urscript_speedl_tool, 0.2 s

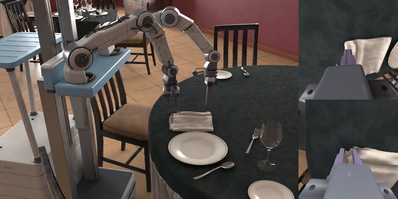R 94 825 1544, 5 100 4, 100 -5 -1, 23. L 277 782 1550, -11 96 -27, 1 -27 -96, 0. Camera 839, -2 44 90, 100 4 0

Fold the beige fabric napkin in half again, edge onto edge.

speedl(in_tool([0.002, 0.015, 0.000, -0.04, -0.01, 0.00]), a=5) # right
rq_move(215) # right
speedl(in_tool([0.000, 0.000, 0.000, 0.00, 0.00, 0.00]), a=5) # left
rq_move(255) # left
